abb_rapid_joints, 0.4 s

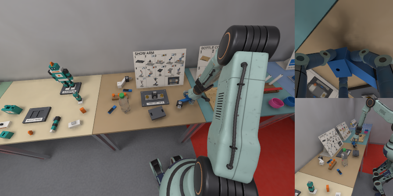R joints 32 41 111 -127 -8 1, 423 -278 56, 25 -11 -96, -10 98 -14, 38, tips 0 -24 144, 16 12 144, -33 18 147. Torso joints 262. Base. Camera 42 188 780, 55 -18 -82, -30 -95 0
MoveAbsJ [32.0,40.9,111.0,-127.4,-8.0,0.7], vmax, fine, tool0;
g_MoveTo 38.4;
Set_thumb [0.0,-23.9,144.3];
Set_index [16.4,11.7,144.1];
Set_middle [-33.2,17.6,146.8];
Set_torso [262.1];
Set_base [0.0,0.0,0.0];

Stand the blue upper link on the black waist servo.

MoveAbsJ [32.2,40.9,111.0,-127.4,-8.2,0.6], vmax, fine, tool0;
g_MoveTo 23.7;
Set_thumb [-1.0,-4.1,135.3];
Set_index [-9.2,5.2,129.4];
Set_middle [7.0,-5.1,122.8];
Set_base [-1.2,59.4,-6.8];
